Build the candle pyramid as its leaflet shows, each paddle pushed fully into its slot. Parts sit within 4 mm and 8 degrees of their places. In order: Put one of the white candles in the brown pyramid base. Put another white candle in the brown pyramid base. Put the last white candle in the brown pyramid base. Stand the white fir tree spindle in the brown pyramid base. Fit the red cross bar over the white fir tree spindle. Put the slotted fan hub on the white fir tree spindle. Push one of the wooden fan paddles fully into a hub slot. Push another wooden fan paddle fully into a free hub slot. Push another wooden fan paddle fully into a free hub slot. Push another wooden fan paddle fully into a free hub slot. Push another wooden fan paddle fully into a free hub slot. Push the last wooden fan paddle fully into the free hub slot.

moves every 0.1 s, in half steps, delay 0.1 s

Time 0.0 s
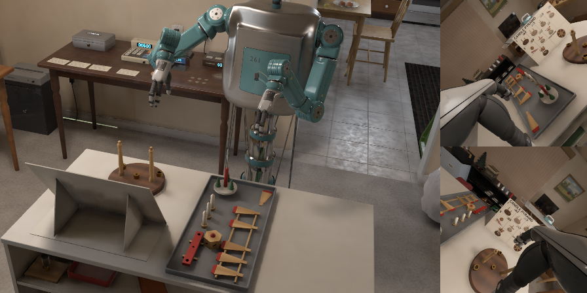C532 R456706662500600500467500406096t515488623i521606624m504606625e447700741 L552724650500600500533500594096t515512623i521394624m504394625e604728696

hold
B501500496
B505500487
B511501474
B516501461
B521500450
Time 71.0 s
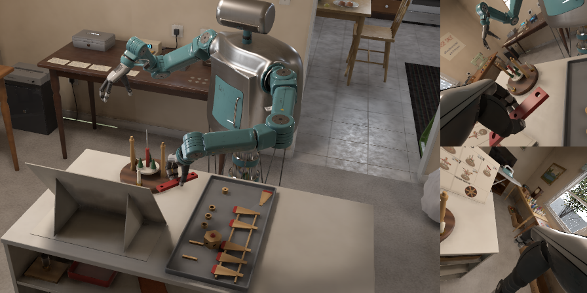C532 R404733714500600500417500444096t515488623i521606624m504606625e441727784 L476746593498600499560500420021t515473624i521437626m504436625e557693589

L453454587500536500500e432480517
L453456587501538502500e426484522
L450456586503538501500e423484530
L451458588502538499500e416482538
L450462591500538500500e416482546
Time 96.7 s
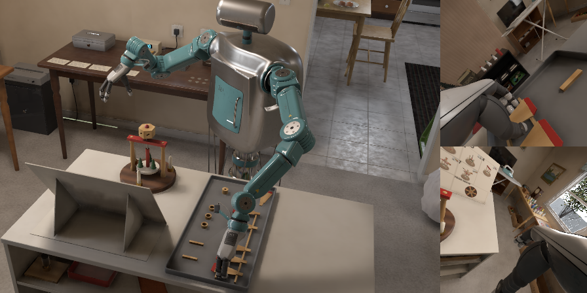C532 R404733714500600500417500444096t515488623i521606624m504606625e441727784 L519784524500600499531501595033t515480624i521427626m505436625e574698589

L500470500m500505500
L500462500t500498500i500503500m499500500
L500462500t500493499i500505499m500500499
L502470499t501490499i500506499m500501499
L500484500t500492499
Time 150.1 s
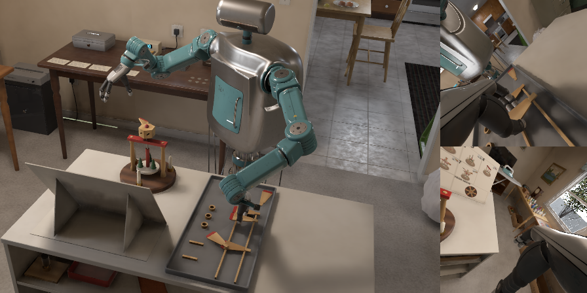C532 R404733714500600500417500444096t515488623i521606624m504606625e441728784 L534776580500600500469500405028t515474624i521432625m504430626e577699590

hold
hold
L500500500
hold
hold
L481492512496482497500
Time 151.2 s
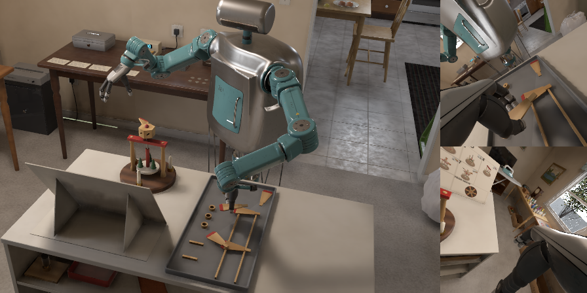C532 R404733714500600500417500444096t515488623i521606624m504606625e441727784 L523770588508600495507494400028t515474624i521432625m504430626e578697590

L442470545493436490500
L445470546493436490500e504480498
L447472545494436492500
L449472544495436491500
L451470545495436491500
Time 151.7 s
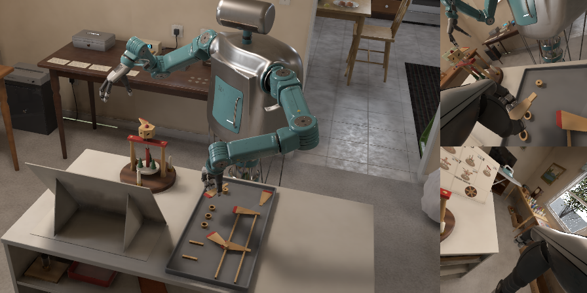C532 R404733714500600500417500444096t515488623i521606624m504606625e441727784 L509762599520598496559484421028t515474624i521432625m504430626e578694589

L451470545495436491500
L453470544496436493500
L454470546496436493500
L456470545495436491500
L456472545497434490500
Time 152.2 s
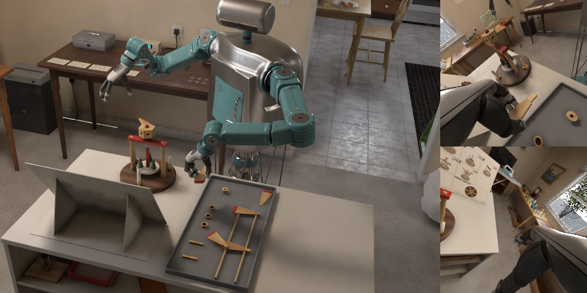C532 R404733714500600500417500444096t515488623i521606624m504606625e441727784 L496754612528596506591476466028t515474624i521432625m504430626e575691589

L458472546497434490500e454480499
L458470546497436490500
L458470546497436490500
L458470546497436490500t499491498m501506498
L459470548497436490500
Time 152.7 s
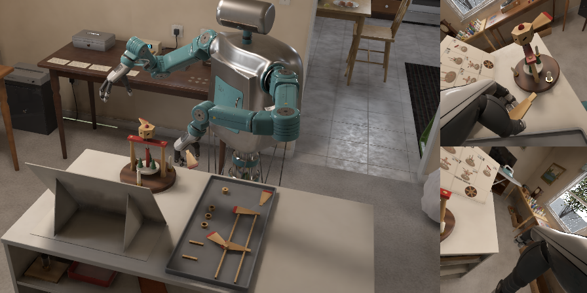C532 R404733714500600500417500444096t515488623i521606624m504606625e440727784 L485747624529594520592467521028t515474624i521432625m504430626e562687588

L459470548499436489500
L459472548499436489500e418472524
L458472546500436491500
L459472548500436491500
L461474547502436490500
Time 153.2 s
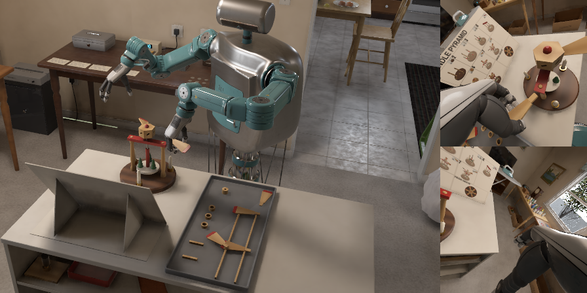C532 R404733714500600500417500444096t515488623i521606624m504606625e441727784 L474739637522591534562460567028t515474624i521432625m505430625e541681593

L467478542502446490500
L474484532501460493500
L485492519500478496500
L493496508499490498500t501491498
hold
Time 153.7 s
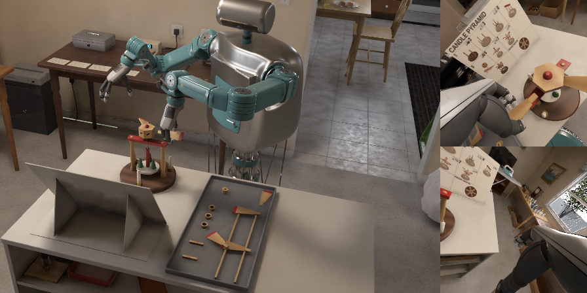C532 R404733714500600500417500444096t515488623i521606624m504606625e441727784 L467735645514590541532456584028t515474624i521432625m505430625e527678601

L500500500
hold
hold
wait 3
L490502498504498498500
L483502498504496498500
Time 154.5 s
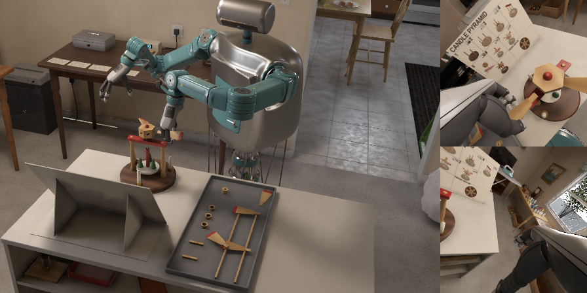C532 R404733714500600500417500444096t515488623i521606624m504606625e441727784 L467734645514590541531456584028t515474624i521432625m505430625e526678602

L482502500503496496500
L486500503
L488500504
L489500501
L494500501
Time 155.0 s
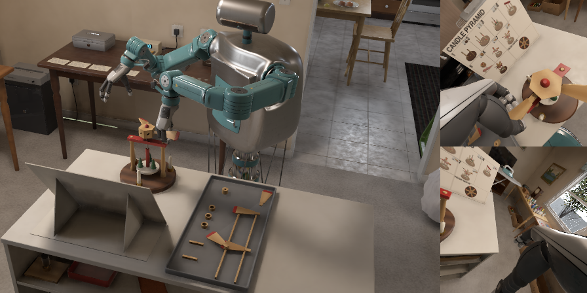C532 R404733714500600500417500444096t515488623i521606624m504606625e441727784 L463735645515589543528454584028t515474624i521432625m505430625e523678604

hold
hold
hold
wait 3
L492500502
L486500503
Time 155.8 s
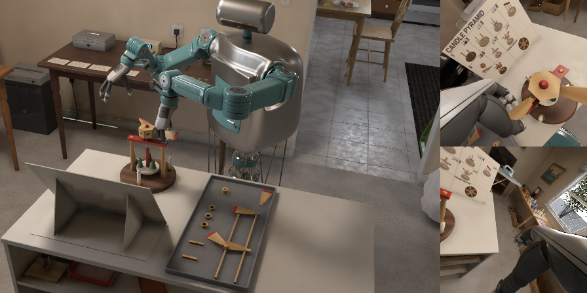C532 R404733714500600500417500444096t515488623i521606624m504606625e441727784 L462735646515589543528454584028t515474624i521432625m505430625e523678604

L482500505t502490498i499506498e488492511
L485500506500498500500
L492500511499484503500
L502500517500470500500
L506500524500456500500
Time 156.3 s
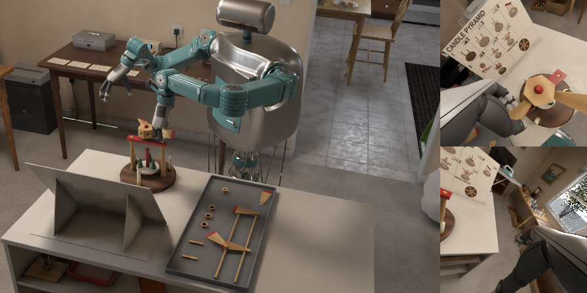C532 R404733714500600500417500444096t515488623i521606624m504606625e441727784 L459735647511589544522455586027t516474624i520433625m505431625e520677606

L504500529500448500500
L503500532500444500500
L500500531500444500500
L496500531500444500500
L493500530500446500500t499490498m499504499e477494525
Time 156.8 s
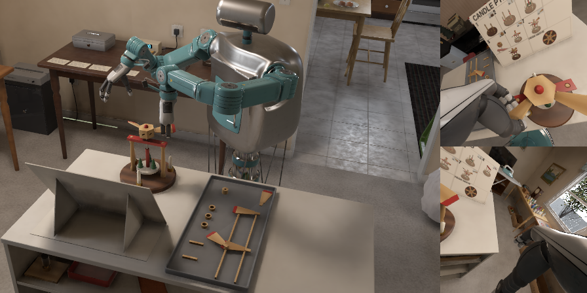C532 R404733714500600500417500444096t515488623i521606624m504606625e441727784 L459735655490589545480454587027t516474625i520433625m505431625e516678610

L493500526501454497500
L491500518499464498500
L495502521501474497500e488462524
L494502519502474499500e496392545
L491498514500470500500e500360570
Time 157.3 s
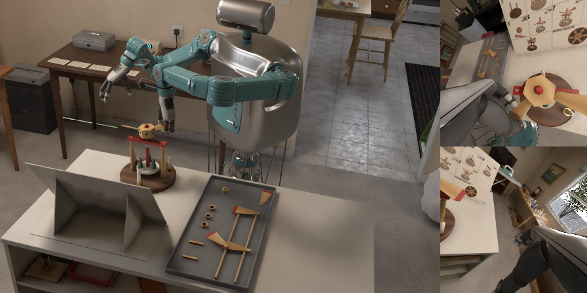C532 R404733714500600500417500444096t515488623i521606624m504606625e440728784 L457735661477589539451454575028t515474625i520433625m504431625e511674617

L490494507498470501500e500388574
L492496502498482501500e501440549
L494500496
L497500495
L499500498500500500500
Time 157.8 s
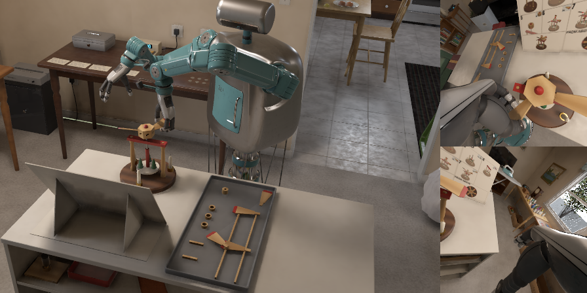C532 R404733714500600500417500444096t515488623i521606624m504606625e441727784 L454735662470589534440455566027t515474625i520433625m504431625e510652630

hold
hold
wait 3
Lt500493499i500503500m500503499
Lt500498500i500501500m500501500
Lt500501500i500499500m500499500
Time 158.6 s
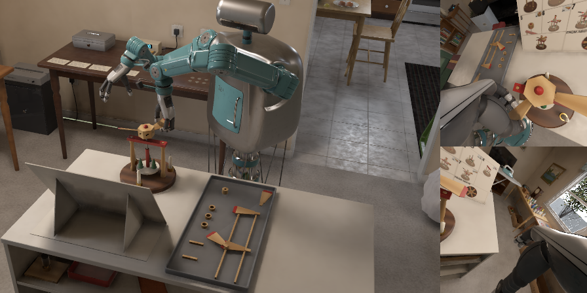C532 R404733714500600500417500444096t515488623i521606624m504606625e441727784 L454735662470589534440455566028t515474625i520433625m504431625e510653630

Lt500501500i500499500m500499500
Lt500502500i500498500m500498500
Lt500502500i500497500m500497500
Lt500507500i500493500m500494500
hold
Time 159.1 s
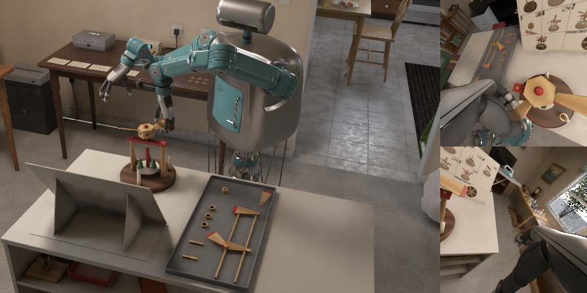C532 R404733714500600500417500444096t515488623i521606624m504606625e441727784 L454735662470589534440455566034t515477625i520429625m503428625e510653630

hold
Lm501499500
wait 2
L501496497
L507476492
L511456487i501499501
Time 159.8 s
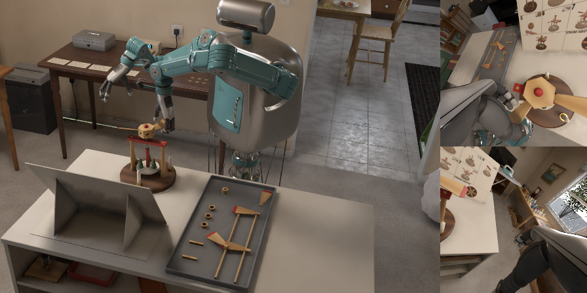C532 R404733714500600500417500444096t515488623i521606624m504606625e441727784 L454735662470589534440455566045t515483625i520424625m504423626e510652630

L511446490
L504450495
L502470499
L500490500
hold
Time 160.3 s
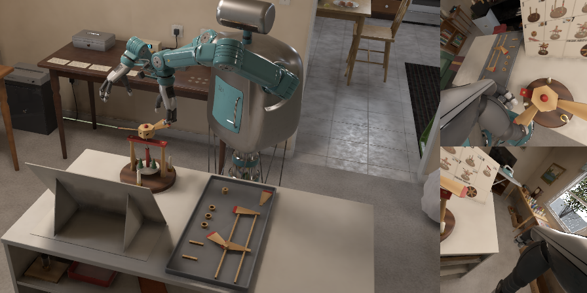C532 R404733714500600500417500444096t515488623i521606624m504606625e441727784 L456724660470589534440455566045t515483625i521423626m504423626e515647628

hold
L500498500500502500500
L500490496497518499500
L502482490495536498500
L507480483491552500500
L510484477489562501500e522484486
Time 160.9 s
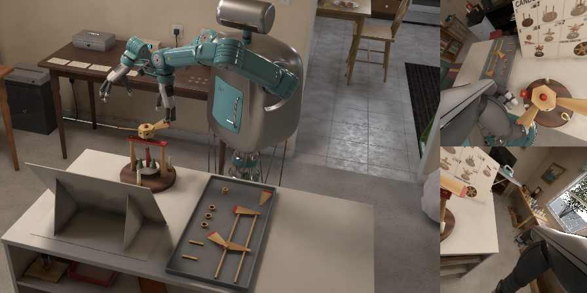C532 R404733714500600500417500444096t515488623i521606624m504606625e441727784 L457722659475590535448456574045t515483625i521423626m504423626e515647627

L516492469489566501500
L519498463489566501500
L524506459490564503500
L528512454493564504500
L532518452494566505500
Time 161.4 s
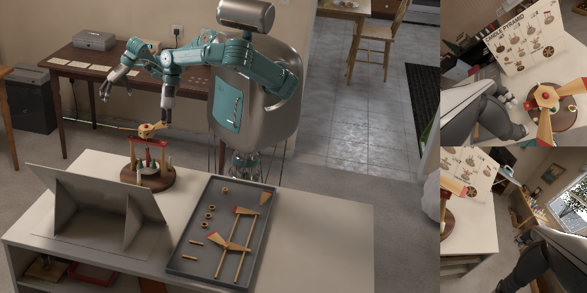C532 R404733714500600500417500444096t515488623i521606624m504606625e441727784 L462720651494593536498464593045t515483625i521423626m504423626e523645620

L535522450494566505500e558514443
L538526451496566505500e562516446
L540528450496566505500
L543532449496566505500
L546536449496566505500
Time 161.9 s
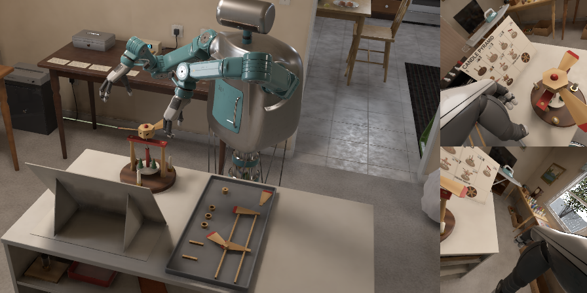C532 R404733714500600500417500444096t515488623i521606624m504606625e441727784 L472726638510595529553470579045t515483625i521423626m504423626e539649605

L549538450496564505500
L550538452498566505500
L550540454498566505500e586562462
L550542454498566505500e584564470
L551542456498566505500e578562480
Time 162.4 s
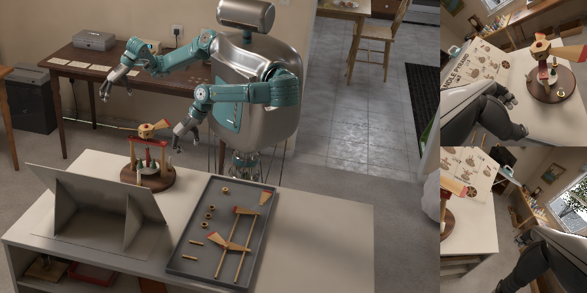C532 R404733714500600500417500444096t515488623i521606624m504606625e441727784 L485736625519597517590475536045t515483625i521423626m504423626e560663593

L552542457498566505500e574562487
L556544460498566505500e569560494
L557542462498566505500e561544500
L556542465499568507500
L555540467499568507500
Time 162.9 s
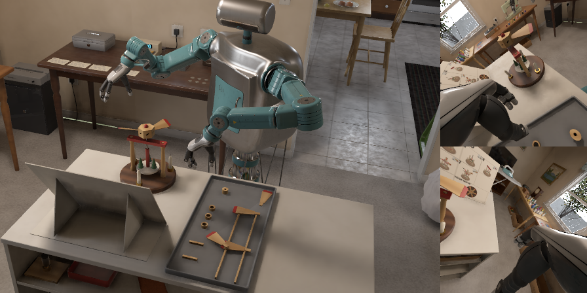C532 R404733714500600500417500444096t515488623i521606624m504606625e441728784 L499747614521598504596480479045t515483625i521423626m504423626e580678590

L557542471501568506500
L556542473501568506500
L555540476502568508500
L556538478502566508500
L554538479504566507500
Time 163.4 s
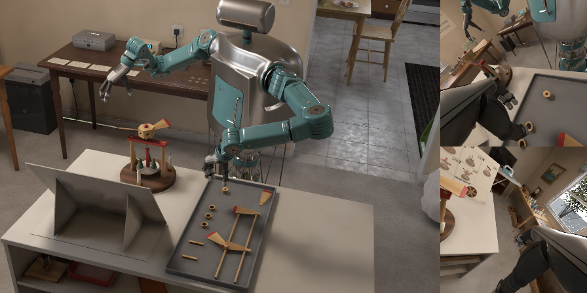C532 R404733714500600500417500444096t515488623i521606624m504606625e441727784 L513758606513599494568487428045t515483625i521423626m504423626e588685591

L555538481505566506500
L554536483505568506500e492504497
L554532486507568505500
L552530487507566505500
L550530488509564504500
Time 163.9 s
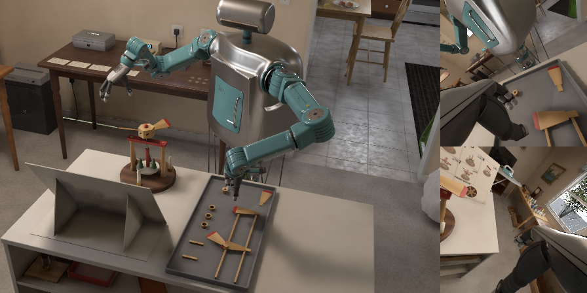C532 R404733714500600500417500444096t515488623i521606624m504606625e441727784 L527767601503600495516494401045t515483625i521423626m504423626e588687591

L542524490508554503500
L532516492507542501500
L519508497504524500500
L506504499502510499500
hold
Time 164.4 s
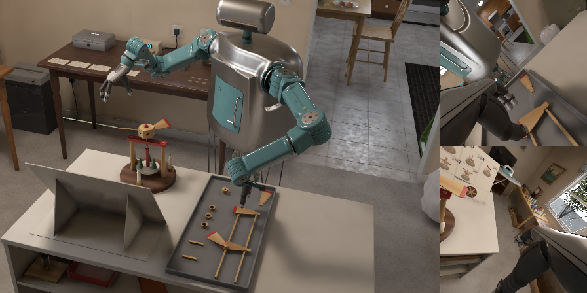C532 R404733714500600500417500444096t515488623i521606624m504606625e441727784 L537773600499600502474501403045t515483625i521423626m504423626e586689590

hold
L500500500
hold
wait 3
L502522499
L504542498498500501500
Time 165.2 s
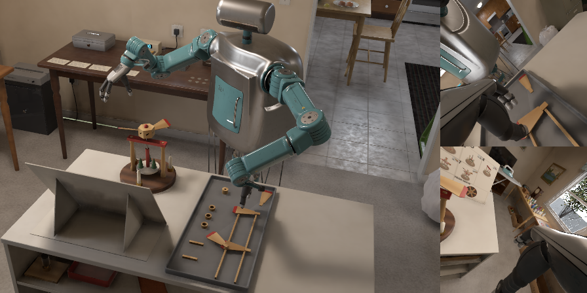C532 R404733714500600500417500444096t515488623i521606624m504606625e441727784 L537773599499600501473501404045t515483625i521423626m504423626e585690590

L502550499
L500542500
L500532500
L500522500
L500512500
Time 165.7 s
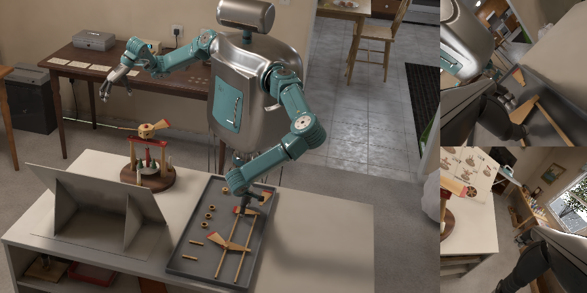C532 R404733714500600500417500444096t515488623i521606624m504606625e441727784 L538784599499600501473501404045t515483625i521423626m504423626e581693590

L500504500
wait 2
Lt500494500i500507500m500505500
hold
Lt500494500i500507500m500505500
Lt500494500i500508500m500505500
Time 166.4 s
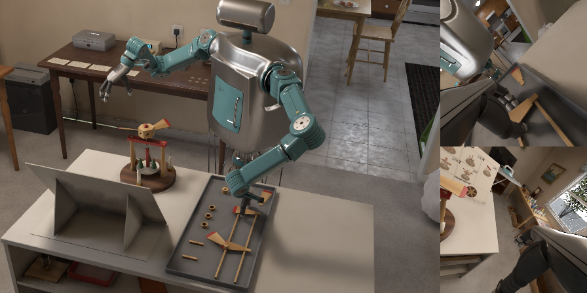C532 R404733714500600500417500444096t515488623i521606624m504606625e441727784 L538785599499600501473500404035t515479625i521429626m504428626e581694590

Lt500494500i500507500m500505500
Lt500497499i500508499m500506499
Lt501495498i500504498m500501499
Lt501490498i499505498m500501499
Lt501485497i499506498m500501499
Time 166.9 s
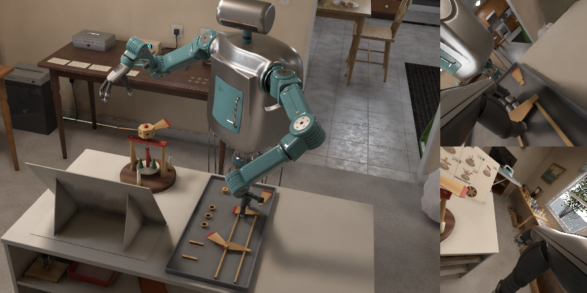C532 R404733714500600500417500444096t515488623i521606624m504606625e441727784 L538785599499600501473500404029t515477625i522435626m504432625e581694590

Lt501487497m500503499
L500498500i500508498
L500492500t501495499i500505499m500503500
L500482500t500501501i500501500m500501500
L500470500t499504503i500499502m500503501
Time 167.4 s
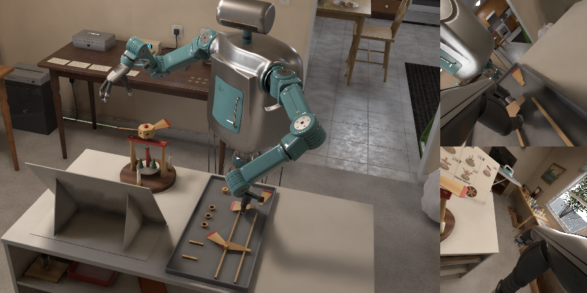C532 R404733714500600500417500444096t515488623i521606624m504606625e441727784 L538784599499600501473500404011t516464622i521443624m504435624e581693590

L500464500t499502502i500500502m500503501
L500462500t499499501i500502501m500504501
L500470500t500495500i500506500m500505500
L500482500i500506500m500506500
Lt500496500i500506500m500506500
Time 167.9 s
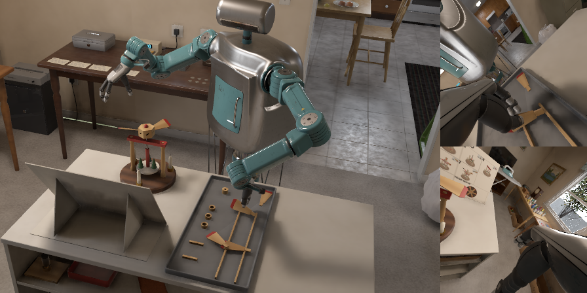C532 R404733714500600500417500444096t515488623i521606624m504606625e441727784 L538775599499600500473500404007t515464624i521445626m504440626e585691590

Lt500496500m500505500
L500500500t500496500m500506499
Lt500496500m500505499
Lt500498499i500502499m500501499
Lt501494498i500505498m500501499
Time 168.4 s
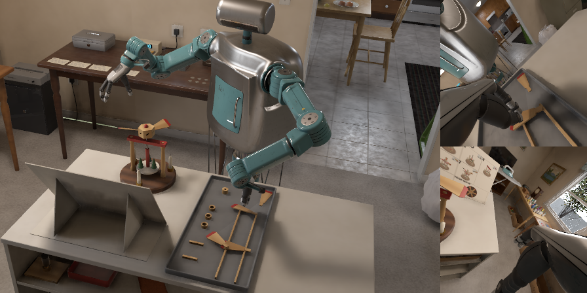C532 R404733714500600500417500444096t515488623i521606624m504606625e441727784 L538775599499600501473500404000t515460625i521448626m504448625e586691590

Lt501490497i499508497m500502499
Lt501490496i499507497m500503499
Lt501498500i500497501m500505496
Lt500517503i500478503m501511483
Lt498539503i499460502m502512465
Lt497549499i496456499m502504458
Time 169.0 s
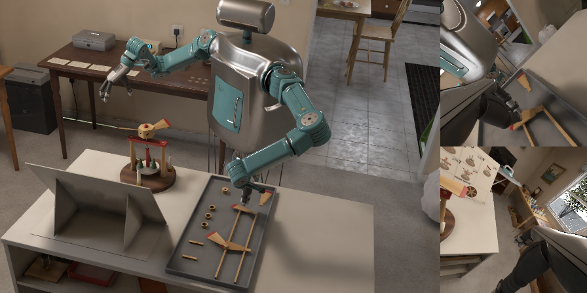C532 R404733714500600500417500444096t515488623i521606624m504606625e441727784 L538775599499600501473500404000t515461625i521444627m505454619e586691590

Lt501534498i496471497m501498472
Lt502521495i495482495
Li497491497m500498496
Lm500498497
Lt500502500m500498497
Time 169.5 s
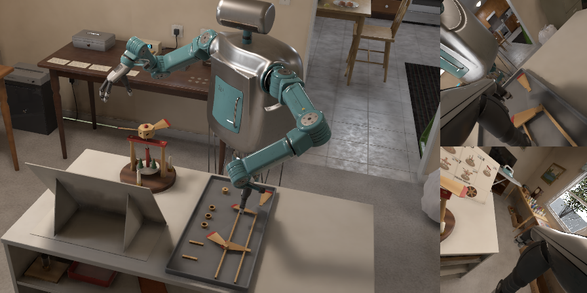C532 R404733714500600500417500444096t515488623i521606624m504606625e441727784 L538775599499600501473500404067t515510623i516398625m506458577e586691590

L498500501499502498500t500491502i500505501
L491504505492512497500t500485501i500512501
L488506511485522497500t500485499i500512501
L489506517479528502500t500489494i500508499
L494502519474530507500t500490488i500509490
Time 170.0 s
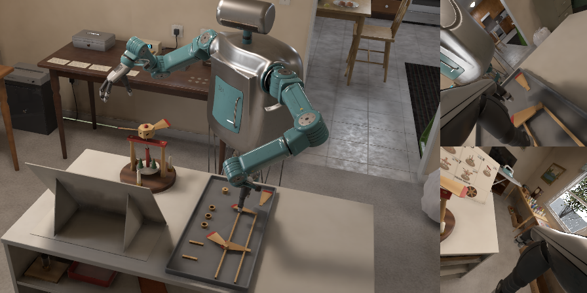C532 R404733714500600500417500444096t515488623i521606624m504606625e441727784 L536775600501600495465496406052t515498624i515407626m506456574e583691590

L502500517476526510500t501489484i500511484
L504498512483518511500t501490488i501510484
L504498507492510506500t500495493i501508490
Lt500497498i501503497
Lt500497499i500503499
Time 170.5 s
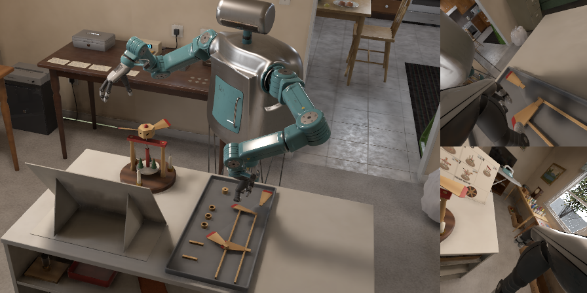C532 R404733714500600500417500444096t515488623i521606624m504606625e441727784 L536775603491597479449478417028t516483607i516423608m506456574e585690590

hold
Lt500495499i500504499m500500497
Lt500501500i500501500m499500500
Lt500499500i500503500m500500499
Lt501501500i500499500m500500502
Li500499500
Lt500501500
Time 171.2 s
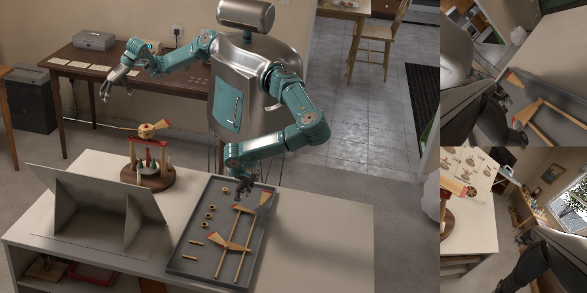C532 R404733714500600500417500444096t515488623i521606624m504606625e441727784 L536775603491597479449478417023t516479606i517427607m506456574e585690590

hold
hold
L503524505495500503500
L505546509490500503500
L504554503491502500500
L500546496496500500500
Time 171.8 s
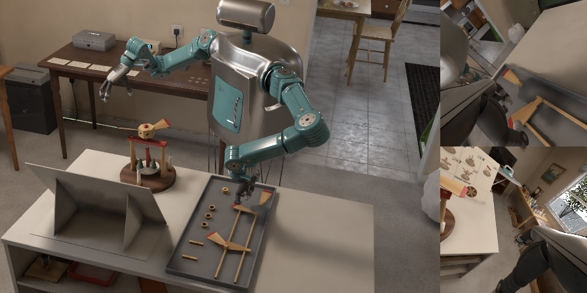C532 R404733714500600500417500444096t515488623i521606624m504606625e441727784 L536781604491596475449474418024t516480606i517426607m506456574e584691590

L496534493498500501500
L497524495
hold
L501504497
hold
Li500499501
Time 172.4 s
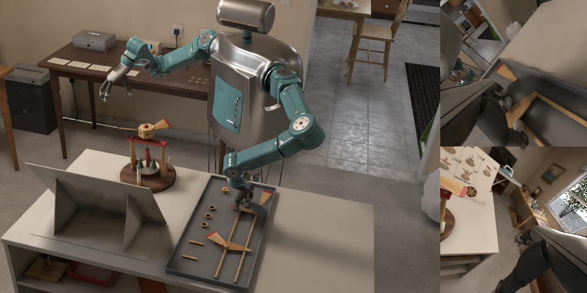C532 R404733715500600500417500444096t515488623i521606624m504606625e441727784 L536788603490596474449473419024t516480606i517427607m506456574e580694590

hold
Lt500496500i500504501
hold
Lt501496500
Lt501497500i501504501
Li501504500
Lt500498500i500505500
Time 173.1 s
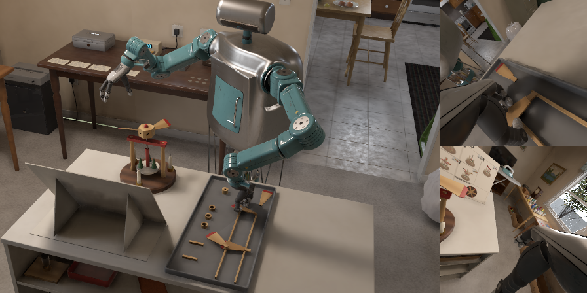C532 R404733715500600500417500444096t515488623i521606624m504606625e441727784 L536788603490596474449473419017t517476606i517431607m506456574e580694590

Lt500501500i500501500
Lt500499499i500503499m500500497
L499502498t500498499
Lt500496499i500504499m500500497
L499500498i501504499m500500497
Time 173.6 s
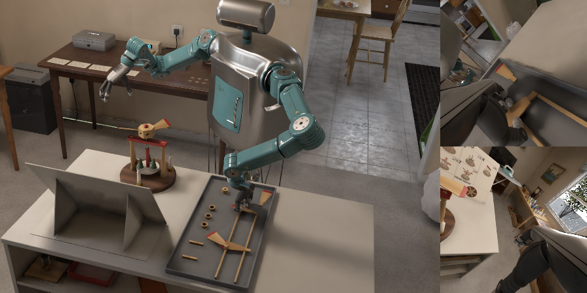C532 R404733714500600500417500444096t515488623i521606624m504606625e441727784 L536788603490596474449473419016t517475606i517432607m506456572e580694590

L500496500m500500497
L500490500m500500497
L500484500m500500497
L500478500
L500476500m500500497
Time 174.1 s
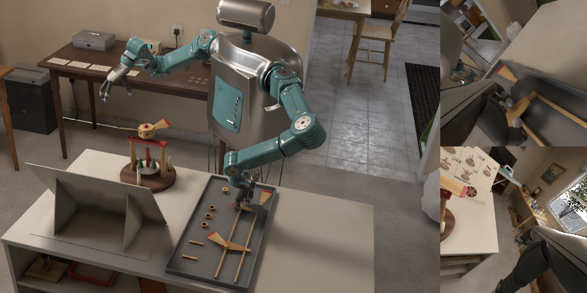C532 R404733714500600500417500444096t515488623i521606624m504606625e441727784 L536786603490596474449472419016t517475606i518432608m506456567e581693590

L500476500
L500480500
L500486500
L500492500
hold
